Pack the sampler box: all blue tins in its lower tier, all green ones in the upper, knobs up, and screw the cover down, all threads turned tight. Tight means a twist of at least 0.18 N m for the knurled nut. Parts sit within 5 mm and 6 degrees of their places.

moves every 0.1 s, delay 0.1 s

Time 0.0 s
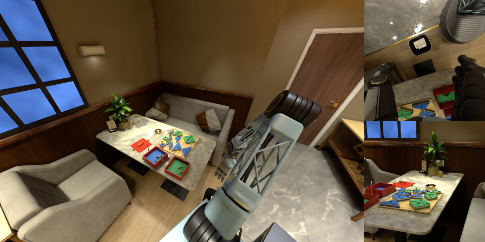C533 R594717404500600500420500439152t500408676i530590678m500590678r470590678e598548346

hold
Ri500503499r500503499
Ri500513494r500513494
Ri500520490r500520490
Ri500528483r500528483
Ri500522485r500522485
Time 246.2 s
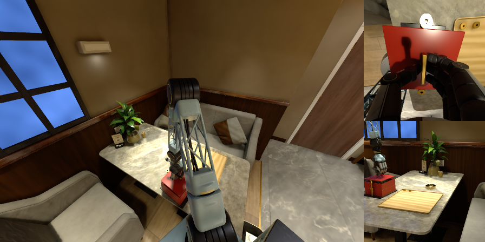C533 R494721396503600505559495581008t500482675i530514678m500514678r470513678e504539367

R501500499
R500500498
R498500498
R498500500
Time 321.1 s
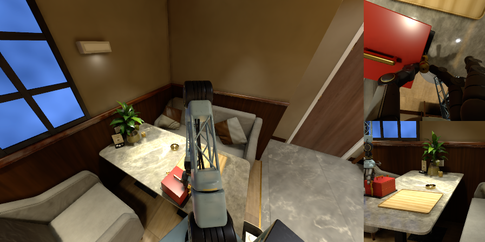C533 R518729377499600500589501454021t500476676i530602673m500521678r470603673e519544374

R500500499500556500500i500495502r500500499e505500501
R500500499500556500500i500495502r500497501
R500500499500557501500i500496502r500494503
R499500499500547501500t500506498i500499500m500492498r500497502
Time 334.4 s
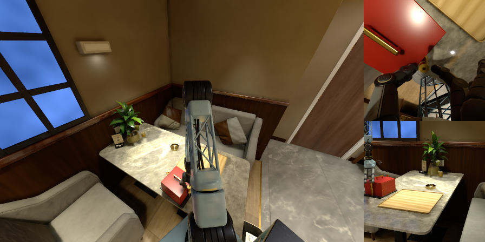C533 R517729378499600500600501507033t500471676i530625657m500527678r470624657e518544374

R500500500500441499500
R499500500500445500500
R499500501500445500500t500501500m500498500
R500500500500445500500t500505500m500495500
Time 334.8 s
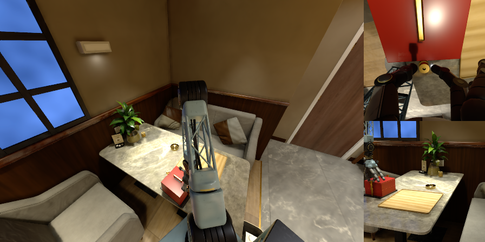C533 R517729378500600500561500579033t500471676i530625657m500527678r470624657e514544374

R499500500500449500500m500495500
R499500500500470500500t500505500m500495500
R501500500500495500500t500501500m500499500
R501500500500520500500t500502499i500498502m500495498r500498502
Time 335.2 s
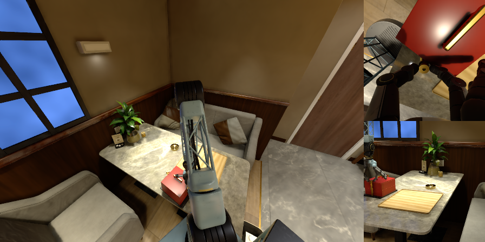C533 R517729378499600500498500600025t500474676i530625657m500522678r470624657e510544373

R501500500500537500500t500506498i500494505m500490496r500494505
R500500500500549500500t500509497i500493506m500486495r500493506
R500499499500554500500i500492506r500492506
R500499499500556500500t500509497i500492506r500492506
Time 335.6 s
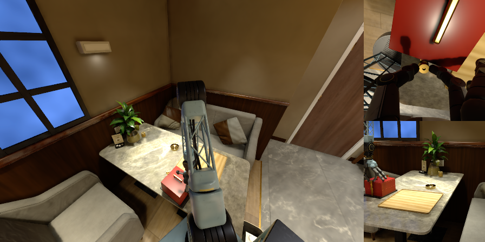C533 R517729378500600500542500591022t500475675i530620661m500521677r470620661e513544374

R500500500500556500500i500492506m500486495r500492506
R500500500500556500500i500492505r500492505
R500499499500556500500i500492505r500492505
R500499499500556500500i500492505r500492505
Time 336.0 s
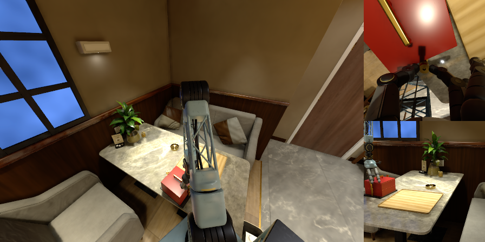C533 R517729378500600500595500532021t500476675i530611668m500521677r470610668e516544374

R500499499500555501500i500492505r500492505
R500499499500555501500i500492505r500492504e508499500
R500499499500556500500i500493504r500494503
R499499499499560500500r500495502
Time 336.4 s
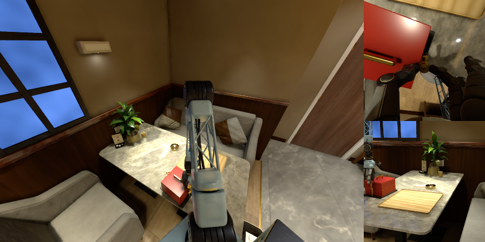C533 R518729377499600500590501456021t500476675i530601674m500521677r470601674e519544374

R499499499500559500500i500498501r500496502
R499499499500556500500
R499499499500552500500t500506498m500490497
R499499500500533501500t500502499m500497499r500501499
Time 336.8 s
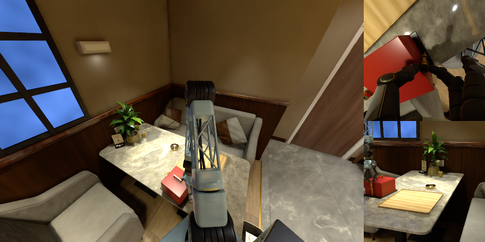C533 R517729377500600500526500403021t500476675i530597676m500520677r470595676e521544374

R499499500500512501500t500499500m500501500r500502499
hold
Rt500499500m500501500
Rt500499500
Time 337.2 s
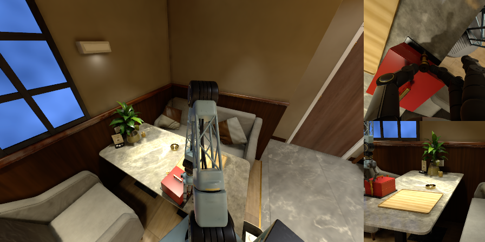C533 R517729377499600500496500400024t500475675i530597676m500522678r470597675e524544374

R501500500t500497500m500503500
Rt500496500
Rt500497500i500504498m500503500r500503498
Rt500499500i500515491m500503500r500515492
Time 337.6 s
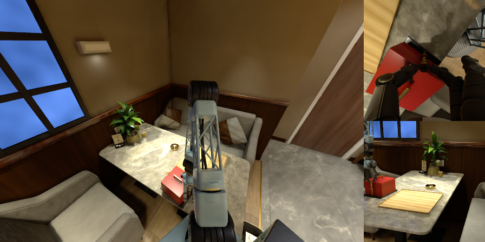C533 R517729377499600500497500400029t500472676i530597676m500524678r470597675e524544374

Ri500517490r500517490
Ri500516489r500516490
Rt500499500i500513490r500514489
Ri500510492r500511492
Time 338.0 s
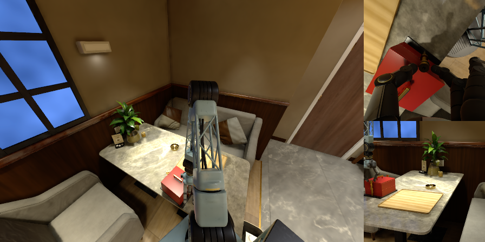C533 R517729377499600500497500400033t500471676i530613666m500527678r470613666e524544374

Ri500507494r500507494
Ri500504497r500504497
R500500500500497500500
R500501499500492500500
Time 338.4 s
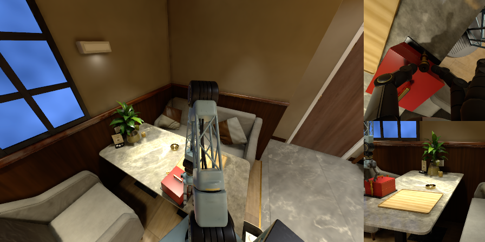C533 R517729377499600500497500400034t500470676i530623659m500527678r470623658e524544374

R501501499500479500500
R501500499500464500500
R500500500500452500500
R500500500500447500500
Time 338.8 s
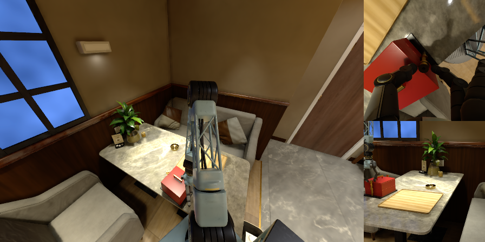C533 R518729377499600500526500403034t500470676i530624657m500527678r470625657e523544375

R500500500501445499500
R500499500501444500500
R500499500500444500500
R501500501500444500500
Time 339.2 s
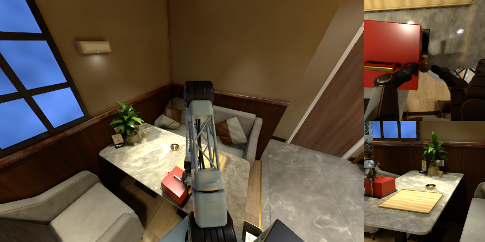C533 R518729377499600500587501451034t500470676i530624657m500527678r470625657e520544374

R500500501500445500500
R499500500500445500500
R500500500501445499500
R500500500501444499500e484501499
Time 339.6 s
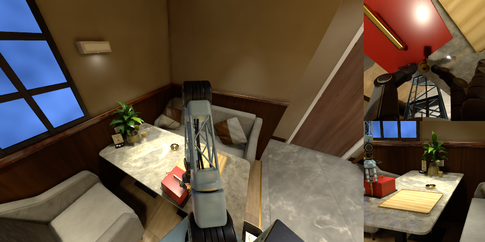C533 R517729377499600500595501530034t500470676i530624657m500527678r470625657e518544374

R499500500500444500500e485500499
R499500500500445500500t500501500m500498500
R500500500500441500500t500504500m500495500
R499500500500445499500
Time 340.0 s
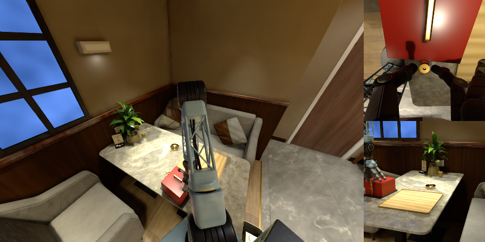C533 R517729378499600500547500589034t500470676i530624657m500527678r470625657e511544374

R500500500500470499500t500504500m500495500
R500500500500496500500t500504500
R501500500500520500500t500501500m500499500
R501500500500537500500t500502499m500495498r500499501
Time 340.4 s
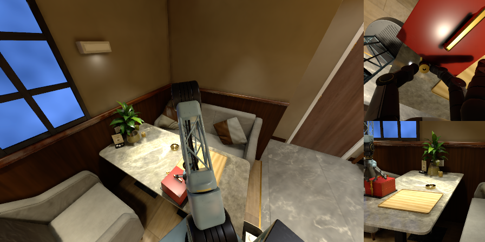C533 R517729378500600500500500600025t500474676i530624657m500522678r470625657e507544373

R501500500500548500500t500505498i500496503m500489496r500496504
R501500500500554500500t500508497i500493506m500485494r500491507
R501499499500556500500i500493506r500491507
R500499499500556501500t500508498i500492506m500487496r500492506
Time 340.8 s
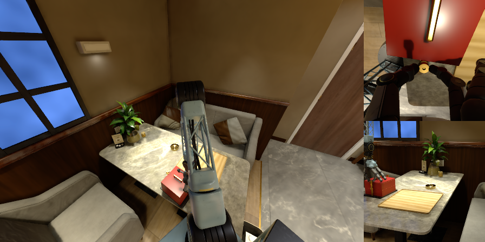C533 R517729378500600500559500581021t500475675i530621660m500520677r470621661e512544374

R500499499500556501500i500492506r500492506
R500500499500556501500i500492506r500492505
R499500499500556500500i500492505r500492505
R499500499500556500500i500492505r500492505
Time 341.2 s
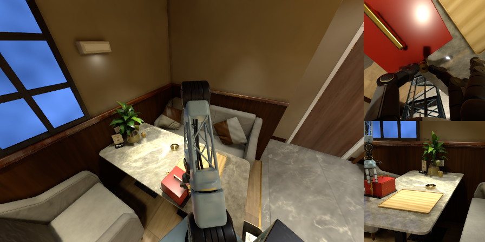C533 R518729378499600500599501512021t500476675i530612667m500520677r470610668e517544374

R499500499500555500500r500492505
R500500499500555501500i500494503r500492504
R500500499500556501500
R499500499499556500500i500495502e507500500
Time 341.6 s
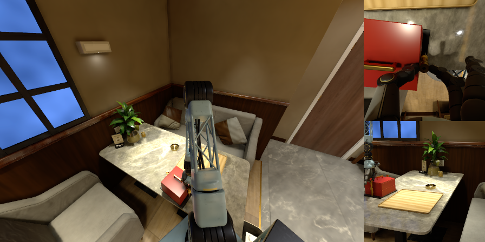C533 R518729377500600501577501436021t500476675i530604672m500520678r470600674e520544374

R499500500499555500500t500508497i500495502r500497501e504500500
R499500500500552500500t500506498i500497501m500491497
R499500500500533500500t500502499i500501500m500497499r500499500
R499500500500512500500t500499500i500503499m500501500r500502499
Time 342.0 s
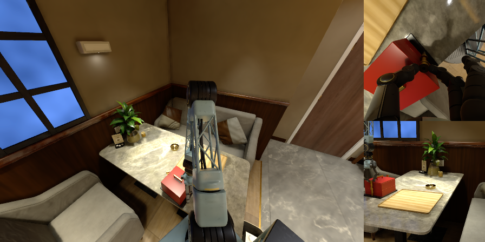C533 R518729377500600500517500401021t500476675i530598675m500520678r470596676e524544375

R499500500500501500500
R500500500t500499500
Rt500499500m500501500
Rt500497500m500503500
